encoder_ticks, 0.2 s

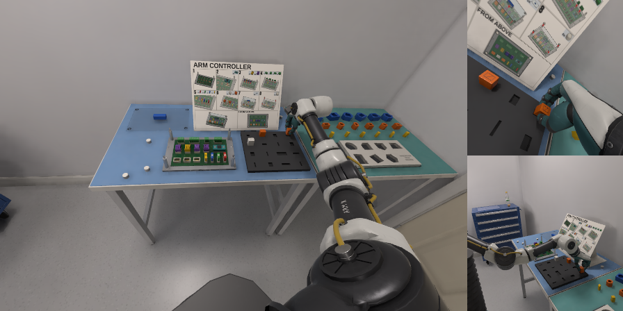R joints 37 56 59 44 -62 5, 501 -705 44, 0 0 -100, 86 -50 0, 14, tips 15 32 124, 23 62 125, 6 61 125, -10 41 58, -21 40 53. Torso joints 221. Base. Head -36 40. Camera 134 -56 574, 51 -45 -73, -58 -81 9
2473,2680,2716,2544,1346,2105,14,15,32,124,23,62,125,6,61,125,-10,41,58,-21,40,53,221,0,0,2048,1640,2502

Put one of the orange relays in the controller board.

2475,2684,2721,2546,1339,2107,0,18,61,112,21,46,120,5,46,118,-10,41,57,-21,41,52,221,0,0,2048,1640,2502
